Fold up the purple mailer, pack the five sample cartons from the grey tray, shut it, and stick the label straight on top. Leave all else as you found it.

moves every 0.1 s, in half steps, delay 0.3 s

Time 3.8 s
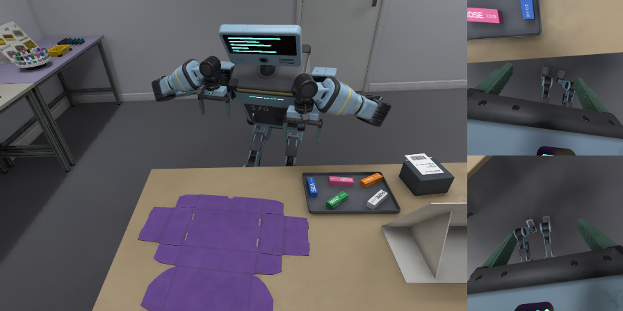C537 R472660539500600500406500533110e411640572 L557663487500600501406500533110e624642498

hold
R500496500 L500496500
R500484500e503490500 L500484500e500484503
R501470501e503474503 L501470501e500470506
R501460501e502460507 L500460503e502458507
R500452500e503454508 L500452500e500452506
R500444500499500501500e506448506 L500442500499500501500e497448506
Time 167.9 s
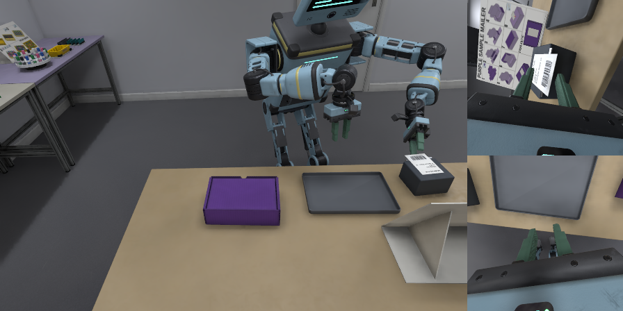C537 R586651469503599490405500470030e517613510 L663676475472535411496593537040e714624583

hold
hold
hold
hold
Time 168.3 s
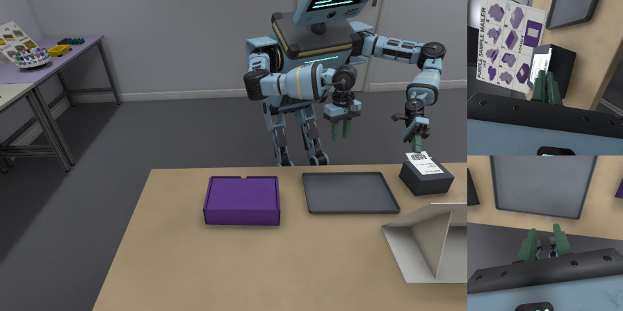C537 R586651469503599490405500470030e517613510 L663676475472535410496593537001e714624583

L499496510
L498486517500500500500
L499468521494500500500
L499458521490500499500e515484522
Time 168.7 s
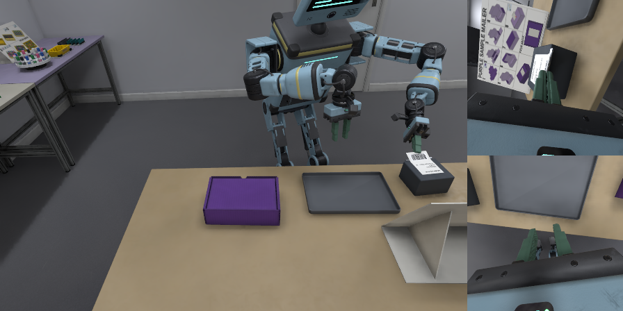C537 R586651469503599490405500470030e517613510 L663676474472535410496593537000e714624583

L498450517487500499500e513488521
L498450514484500499500e513496521
L499470510
hold
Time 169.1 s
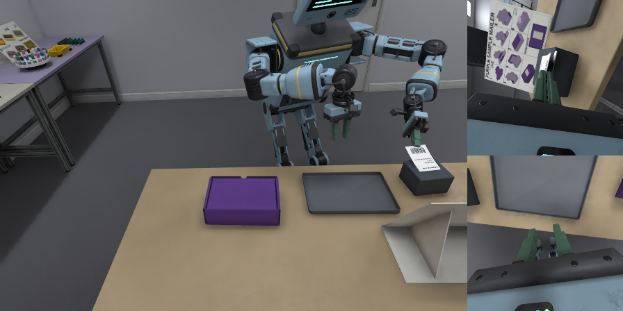C537 R586651469503599490405500470030e517613510 L662670479472531409496594534000e717622587

hold
hold
hold
L500500500499500499500
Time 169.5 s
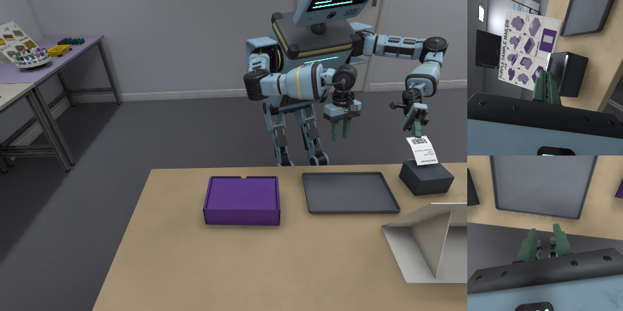C537 R586651469503599490405500470030e517614510 L662663481473525407497596527000e719620589

L490492510
L477480530497498500500
L453478530
L424490510497496500500
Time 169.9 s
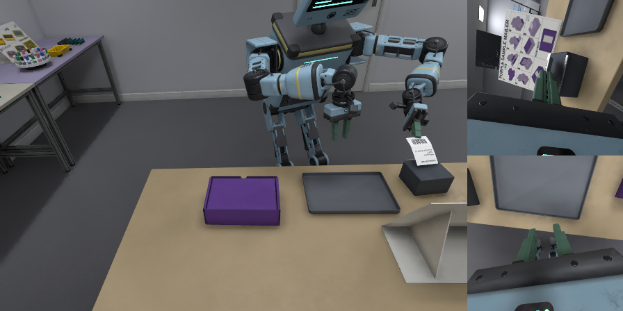C537 R586651469503599490405500470030e517614510 L662663481473525407497596527000e719621589

L404496491494496500500e456502433
L399500487494496500500e446506426
L401500488496496499500e437512427
L401500491496496499500e432512430
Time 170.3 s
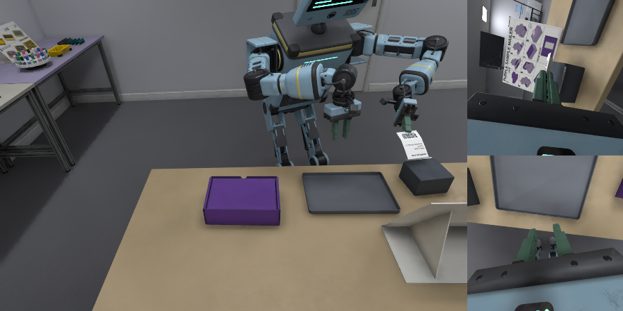C537 R586651469503599490405500470030e517614510 L652660485474523406497597525000e717619586

L401496488493496499500e426514433
L401500488494496500500e422516437
L401500488496496499500e419516443
L402498490496496499500e414516448
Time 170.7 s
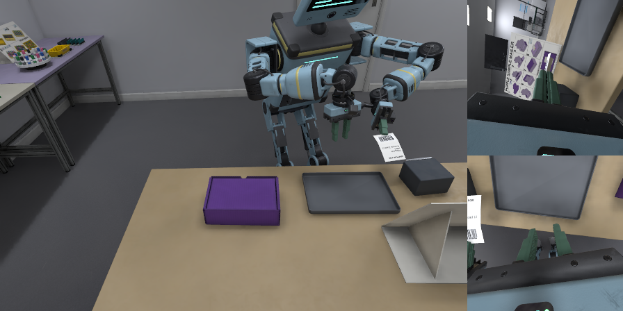C537 R586651469503599490405500470030e517613510 L630660482478520405497598521000e704620571

L402498490494496500500e411518454
L402498490494494500500e406518460
L423500493e424514472
L465498497
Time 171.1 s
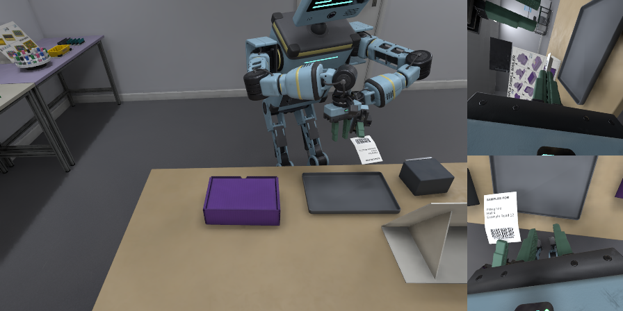C537 R586651469503599490405500470030e517613510 L608659479481516403497599517000e686624558

L494500500499500499500
hold
hold
B500499499
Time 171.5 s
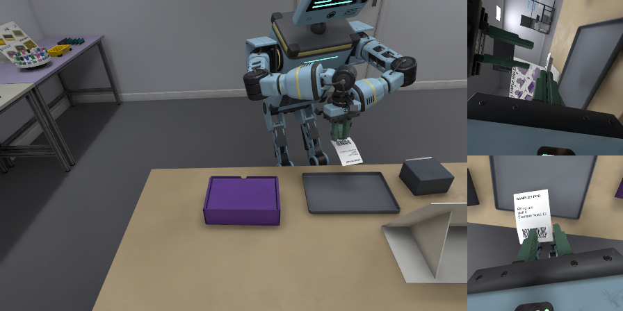C537 R586652469503599490405500470030e517613510 L592659478483514402497599514000e671627552

B502496497
B503491495
B505486492
B506482489
